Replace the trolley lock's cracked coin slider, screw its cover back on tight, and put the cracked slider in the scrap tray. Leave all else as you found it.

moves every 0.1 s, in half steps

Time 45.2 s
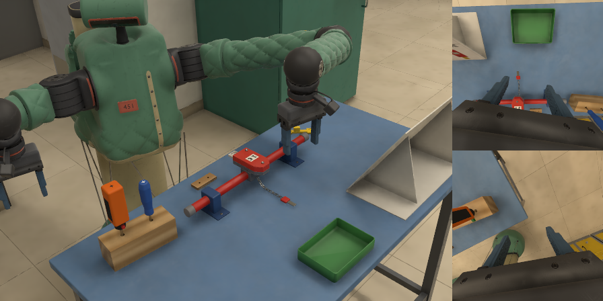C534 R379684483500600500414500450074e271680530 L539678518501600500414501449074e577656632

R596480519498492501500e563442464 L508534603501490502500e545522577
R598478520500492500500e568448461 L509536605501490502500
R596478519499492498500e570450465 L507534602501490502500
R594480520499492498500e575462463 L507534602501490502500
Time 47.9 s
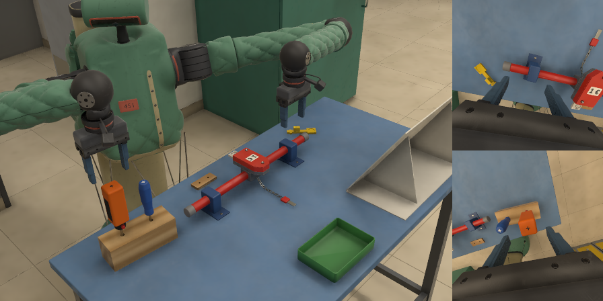C534 R425675493500600500421500439074e306655516 L544706598500600500429500429074e595678710

R497520499
R495544498499500498500
R495554498 L498496501
R496552500
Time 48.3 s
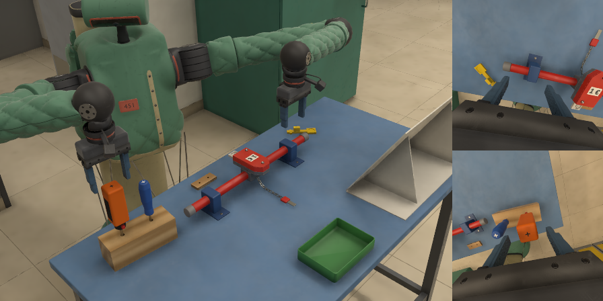C534 R425684492500600500421500439074e304660515 L544706598500600500429500429074e595678710

R496548502
R496546502e500518496
R498538501
R498530501
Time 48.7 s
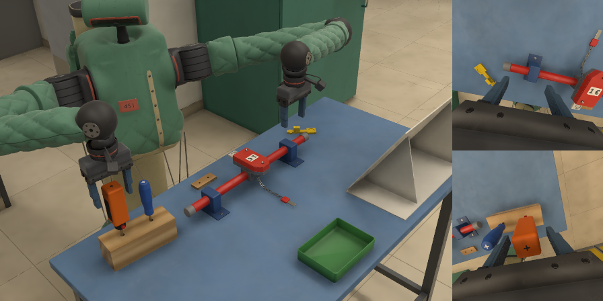C534 R424694492500600500421500439074e302663515 L544706598500600500429500429074e595678710

R496524502
R498516501
R498506501
hold
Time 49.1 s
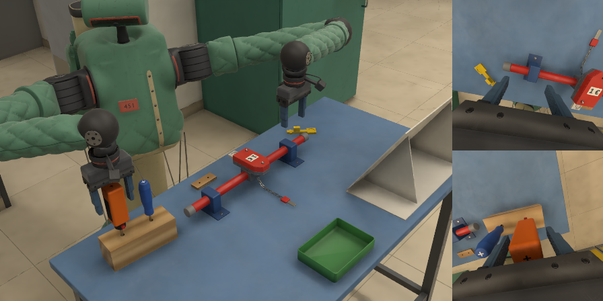C534 R424698492500600500421500439074e302665515 L544706598500600500429500429074e595678710

R496498502502500499460
R498498501502500499460
R498498501500500500460
R498498501500500500460
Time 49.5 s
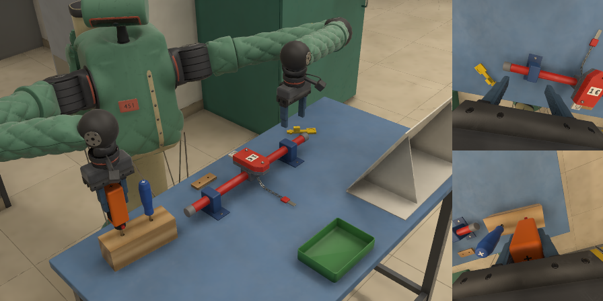C534 R424698492500600500421500439042e302666515 L544706598500600500429500429074e595678710

R496498502500500500490
R496498502500500500490
R496498502500500500490
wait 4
R496468502500498500500
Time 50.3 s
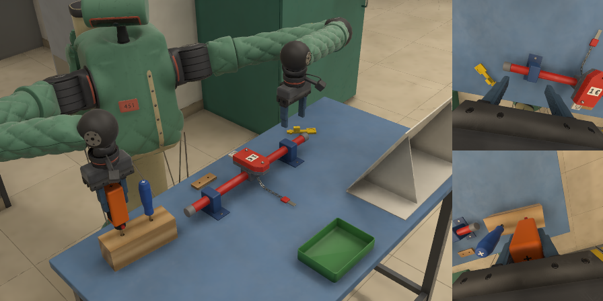C534 R424698492501600501421501438042e302666515 L544706598500600500429500429074e595678710

R496438502
R498418501e520464500
R499410503498498501500
R502404504
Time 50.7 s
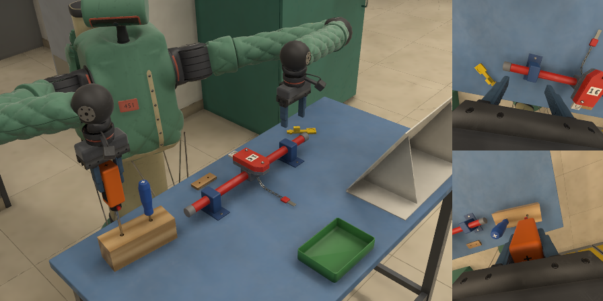C534 R424683492501600500422501438042e304659516 L544706598500600500429500429074e595678710

R504408505500498500500
R513404510500498500500e534440507
R523400518500498500500e538416516
R531396526498498501500e541406524
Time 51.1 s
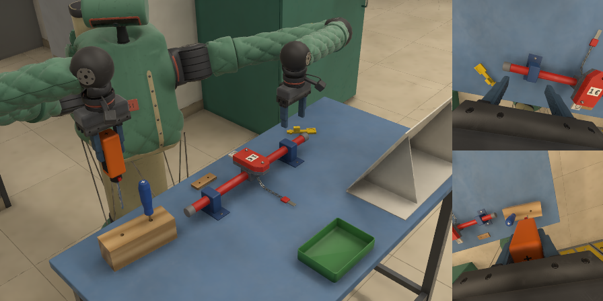C534 R428660495500600501423501436042e309646518 L544706597500600500429500429074e595678710

R538404531e549420518
R553422540499496498500e564440507
R569448548e573462496
R579476555500498500500e579472491
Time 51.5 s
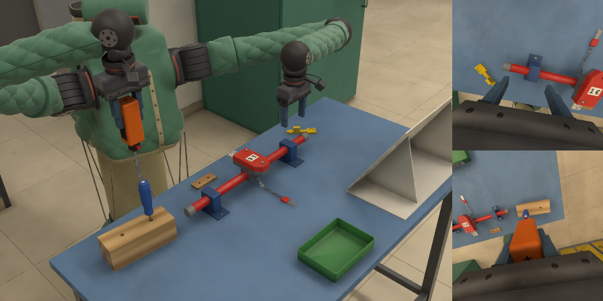C534 R442646505500600500424500435042e320632521 L544706598500600500429500429074e595678710

R583496560500498500500e581478491
R583512560500498500500e577486490
R581518560500498500500e579490491
R580522559499496498500e581494491
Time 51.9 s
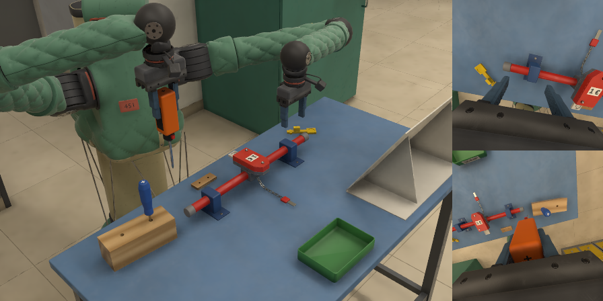C534 R459649516500600500425500434042e336627520 L544706598500600500429500429074e595678710

R579524555e580498493
R580526557502498499500e585496495
R580528559e589496498
R580526559500498500500e589500498
